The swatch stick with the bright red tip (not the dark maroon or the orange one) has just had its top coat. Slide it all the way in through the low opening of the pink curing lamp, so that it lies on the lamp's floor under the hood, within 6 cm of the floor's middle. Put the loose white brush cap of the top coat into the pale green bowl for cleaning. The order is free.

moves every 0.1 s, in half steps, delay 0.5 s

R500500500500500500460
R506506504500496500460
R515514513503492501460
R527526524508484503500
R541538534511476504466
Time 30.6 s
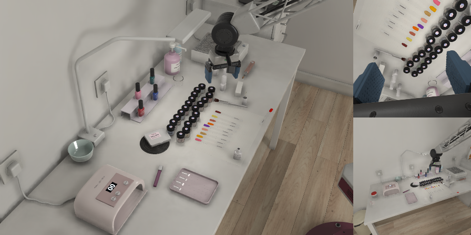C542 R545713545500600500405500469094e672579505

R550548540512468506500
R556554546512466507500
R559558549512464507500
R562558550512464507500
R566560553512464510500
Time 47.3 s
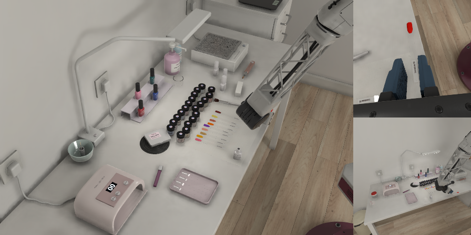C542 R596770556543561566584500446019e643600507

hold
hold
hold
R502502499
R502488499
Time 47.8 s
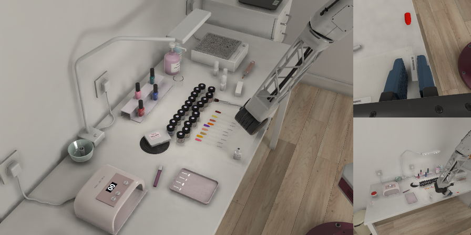C542 R595773556542561567584501446019e641602507

R503468501
R501442502
R500428500
R499436498
R500456500
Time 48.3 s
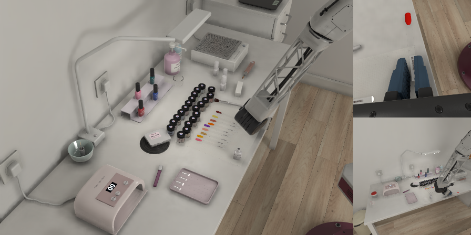C542 R595773556543561567584500446011e641602507

R500478500
hold
R500500500500500500500
hold
hold
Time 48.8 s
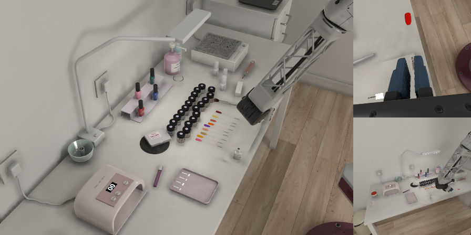C542 R595759555543562566584500446011e653593505

hold
Re508504498
Re516510497
Re520512495
R500500500e520512495
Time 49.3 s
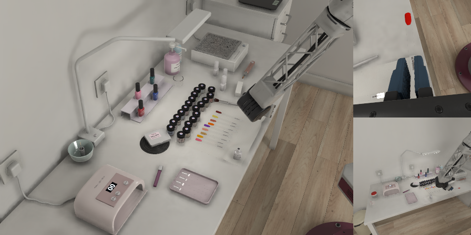C542 R595757556543562566584500446011e653592505

Re522512494
Re522512496
Re522514494
Re522514494
Re522514496
Re522516496
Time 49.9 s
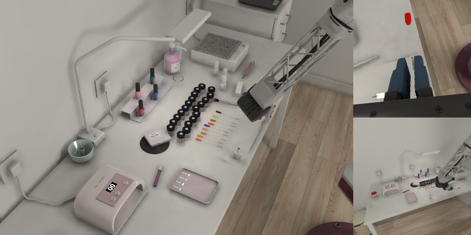C542 R595757556543561566584500446011e658596504

Re524516495
R496500497500498500500
R490496489500492500500e514506491
R481494480500484500500
R469490468501476502500
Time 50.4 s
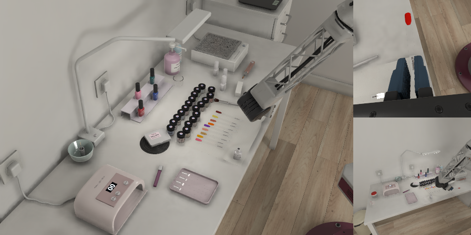C542 R595757556543561566584500446011e664599502

R460490459500470500500
R454486451500466500500
R453486449500462500500
R451486448500462500500
R451488448498462501500
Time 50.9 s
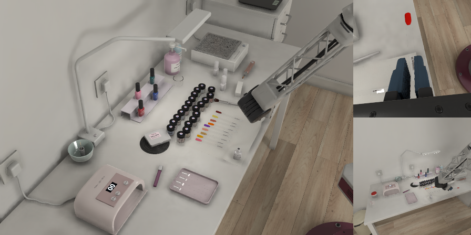C542 R593756553539561569587500451011e667601500

R451492450498462501500
R455494453500460500500
R455494453501460502500
R456494455501460502500
R459498456498462501500
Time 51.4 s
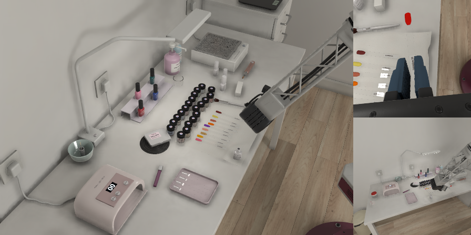C542 R582753541516561577598500480011e670599493

R461500457498462501500
R462502458500462500500
R463504460500460500500
R463506460500460500500
R466508461500462500500
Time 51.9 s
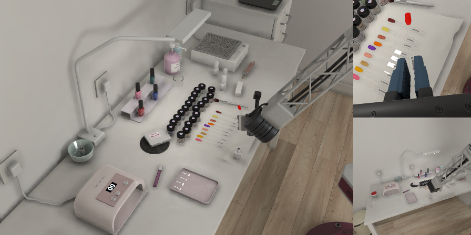C542 R569751528488561578599500515011e673598489

R469510464498462501500
R470512466498460501500
R470512466498460501500
R471514467500462500500
R472514469501462502500
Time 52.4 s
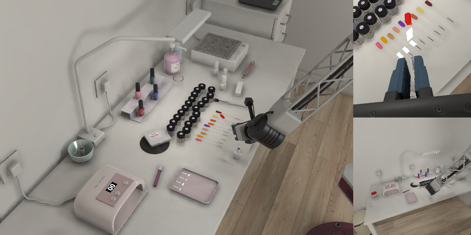C542 R559751517462561569588500548011e675598486

R474518470498462501500
R475516467498460501500e525532506
R471516463500460500500e524538504
R466516457500462500500
R459516449498462501500
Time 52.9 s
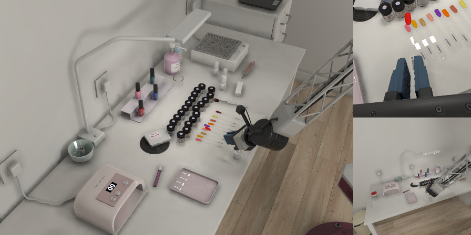C542 R551754507441562552566500575011e678601486

R450516438498460501500
R442514426498462501500
R436512418498468501500
R431510413500474500500
R426508411501480502500
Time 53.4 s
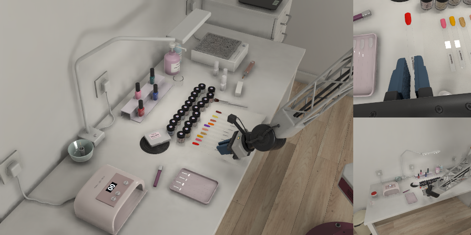C542 R544759497427562529536499593011e682609487

R422508418499486503500
R421508425498490501500e447540477
R418508435e442540477
R417508447498502501500e435534476
R418510460498508501500e430526474
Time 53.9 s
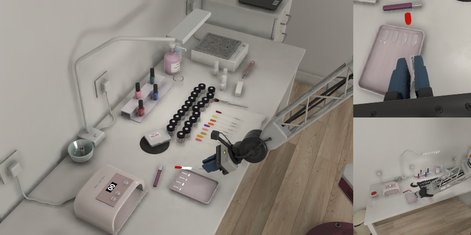C542 R528763478422562505506500600011e679623484

R420510468500512500500e428522475
R421508474501514502500e428524475
R422510476501514502500e431526476
R427510478500514500500e435526476
R443508483500512500500
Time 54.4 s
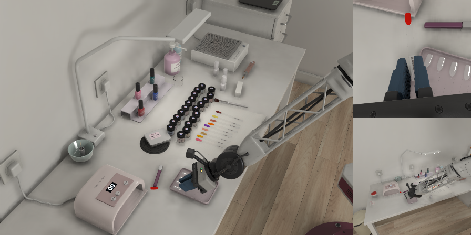C542 R508765459421562500499500600011e663631478

R462504490
hold
R496500500500502500500
hold
hold
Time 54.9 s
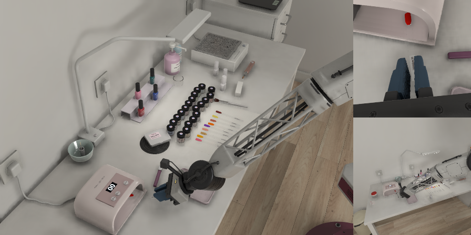C542 R487768451422562509511500599011e644637471

R497500499
R487502495500504500500
R476504492500508500500
R463506487500510500500
R453506485500514500500
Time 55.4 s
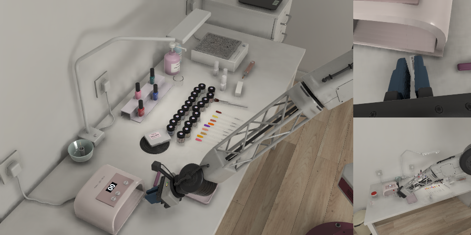C542 R482768450422562512515500599011e639638470

R450508484500516500500
R451508486500514500500
R456504492500510500500
R463504498500506500500
R474504501e484520499
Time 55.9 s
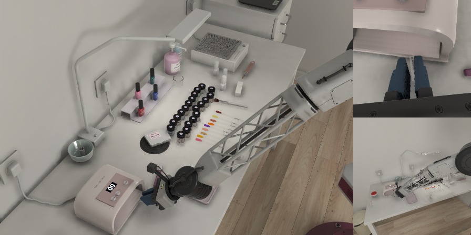C542 R476769448423562516520500598011e631639466

R484506503e495522503
R490502503
hold
hold
hold
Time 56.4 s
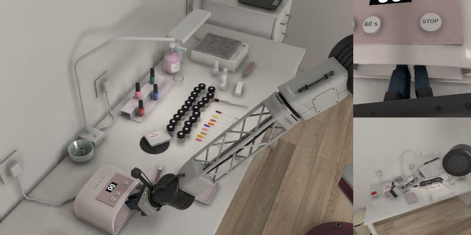C542 R466771446425562523530500595011e622642463

R500500500500500500515
R500500500500500500511
hold
hold
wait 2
R509498500
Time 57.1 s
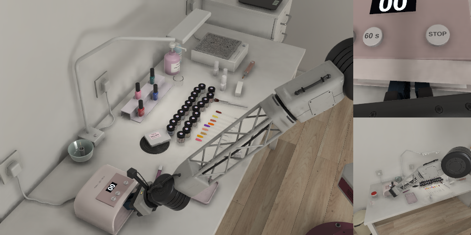C542 R463771446425562523530500595011e621645463

R525494497
R547488500500492500500e537470507
R570484511500482500500e552448519
R586470521500476500500e563430529
R590454525500474500500e574422533
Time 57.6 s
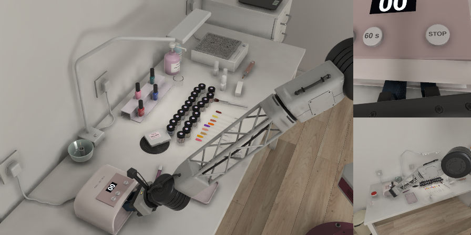C542 R463771446425562523530500595022e621645463

R586444525500476500500e578424533
R578444522500478500500e575432530
R562452519500482500500e569452527
R544464512499486498500e559478520
R525480506499492498500e539494512
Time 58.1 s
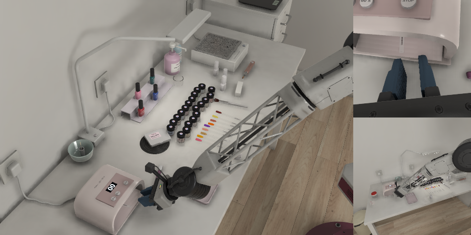C542 R482765450422561512515500599022e636631469

R511492504e516498506
hold
hold
hold
hold
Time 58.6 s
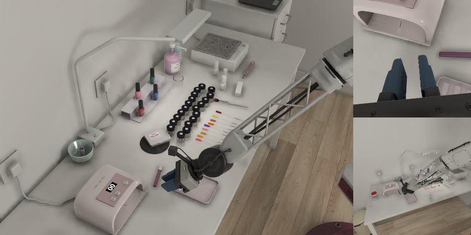C542 R496754454421562500501500600022e651621474

hold
hold
hold
hold
hold
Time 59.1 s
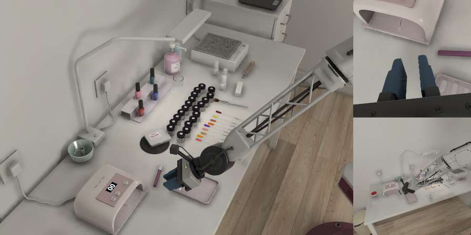C542 R497754454421562500500500600022e653621475

hold
hold
hold
hold
hold
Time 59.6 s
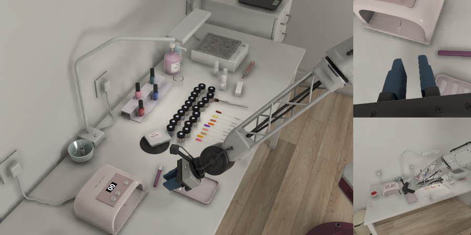C542 R497754454421562500500500600022e653621475

done
